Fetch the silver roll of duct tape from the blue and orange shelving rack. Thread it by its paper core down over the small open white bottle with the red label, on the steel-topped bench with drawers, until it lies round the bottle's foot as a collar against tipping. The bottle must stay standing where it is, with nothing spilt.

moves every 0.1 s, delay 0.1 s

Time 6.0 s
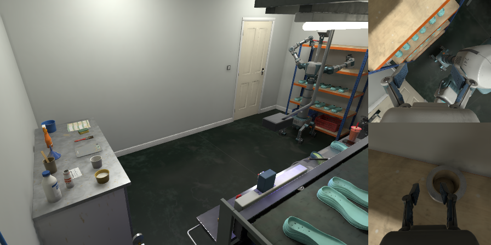C525 R999664999547565561579501439049e999644999 L999608999542590493478503402096e971607999

R506496502
hold
R499498498500501500500
hold
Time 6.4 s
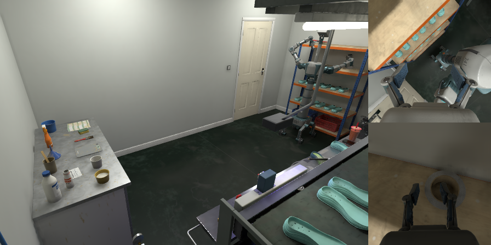C525 R999663999547564561579500438049e999645999 L999608999542590493478503402096e971607999

hold
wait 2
R499497497
hold
R498497497
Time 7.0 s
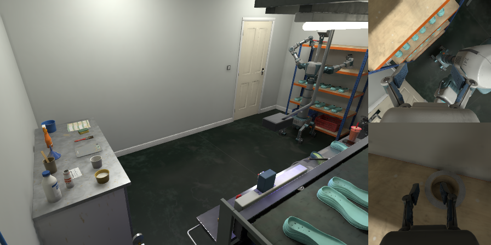C525 R999663999547564560578500438049e999644999 L999608999542590493478503402096e971607999

hold
hold
R500500499
R500502500
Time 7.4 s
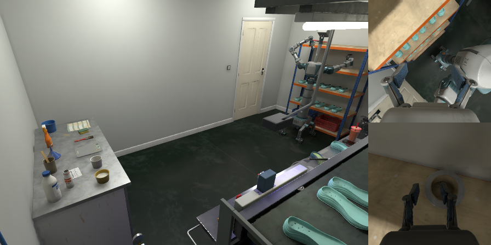C525 R999663999547564560578500438049e999644999 L999608999542590493478503402096e971607999

R500506501
R500509502
R501511503
R501512504
